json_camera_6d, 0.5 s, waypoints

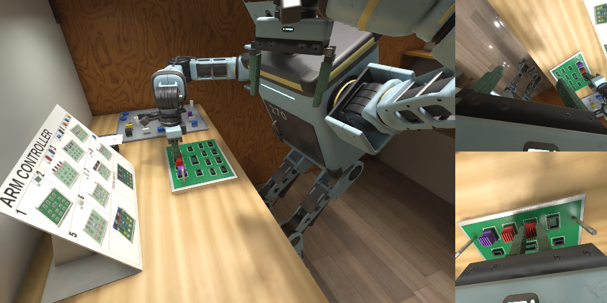R -188 6 808, 0 84 55, -33 -52 79, 21. L 105 -108 413, 0 84 54, -85 -29 45, 110. Base. Camera 1293, 0 -84 -54
{"right": {"position": [-0.188, 0.006, 0.808], "rotation": [-0.944, 0.180, -0.278, -0.331, -0.518, 0.789], "gripper": 0.021}, "left": {"position": [0.105, -0.108, 0.413], "rotation": [-0.531, 0.460, -0.712, -0.847, -0.286, 0.447], "gripper": 0.110}, "base": [0.000, 0.000, 0.000]}

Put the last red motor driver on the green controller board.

{"right": {"position": [-0.187, 0.016, 0.815], "rotation": [-0.941, 0.185, -0.285, -0.339, -0.516, 0.787], "gripper": 0.012}, "left": {"position": [0.105, -0.108, 0.413], "rotation": [-0.531, 0.460, -0.711, -0.847, -0.286, 0.447], "gripper": 0.110}, "base": [0.000, 0.000, 0.000]}
